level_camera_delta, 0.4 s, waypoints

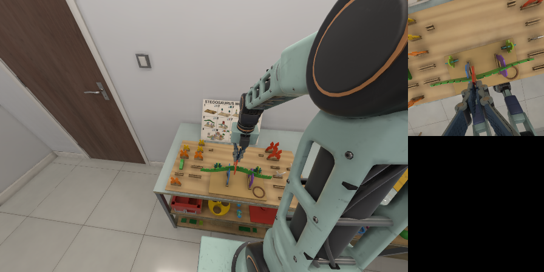R 154 502 394, 0 100 1, 99 0 -14, 3. Base. Camera 735, 0 68 73, 100 0 0

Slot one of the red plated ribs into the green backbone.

R500510500500500500497 B500500500
